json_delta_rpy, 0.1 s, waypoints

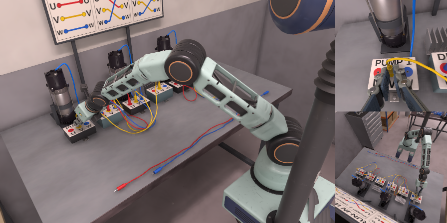R 729 346 75, 68 17 -71, 24 -97 -1, 11. Base. Camera -204 596 715, 65 -51 -56, -63 -77 -4

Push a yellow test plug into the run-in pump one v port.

{"arm": {"position": {"x": -3.1, "y": -0.7, "z": -22.2}, "rotation": {"roll": -0.8, "pitch": 1.8, "yaw": -0.1}, "grip": 0.00}, "base": {"forward": -0.7, "left": 0.6, "turn_left": 0.0}}
